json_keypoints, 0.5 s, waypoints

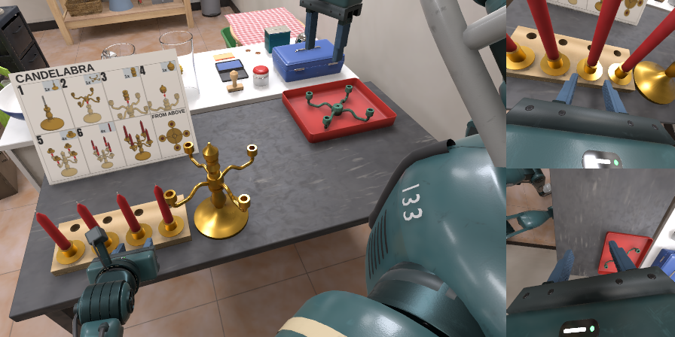R 442 -246 352, 0 1 -100, 99 -12 -1, 65. L 523 234 58, 70 -42 -57, -52 -86 0, 46. Base. Camera 91 284 635, 52 -48 -71, -70 -72 -3
{"right": {"points": [442.1, -246.8, 472.1, 399.2, -241.0, 352.3, 483.9, -251.0, 351.8]}, "left": {"points": [439.0, 285.1, 127.1, 506.0, 205.9, 58.2, 540.3, 262.6, 58.2]}, "base": [0.0, 0.0, 0.000]}

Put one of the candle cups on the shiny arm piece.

{"right": {"points": [441.7, -245.0, 472.4, 399.0, -240.0, 352.5, 483.7, -250.7, 352.4]}, "left": {"points": [484.6, 260.9, 117.7, 551.6, 181.8, 48.8, 585.9, 238.5, 48.9]}}
